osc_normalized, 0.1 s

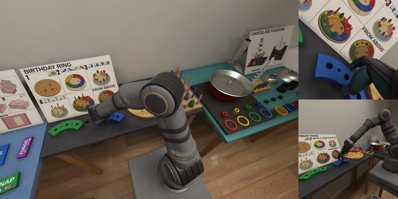R 432 238 19, 0 0 -100, 99 -17 0, 44, tips 13 10 104, 17 67 105, 3 67 105. Base. Camera 12 135 617, 60 -20 -78, -32 -95 0

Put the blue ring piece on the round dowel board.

[0.001, -0.002, 0.022, 0.000, 0.000, 0.000, 0.26, 0.000, 0.000, 0.000, 0.000, 0.000, 0.000, 0.000, 0.000, 0.000, 0.000, 0.000, 0.000]
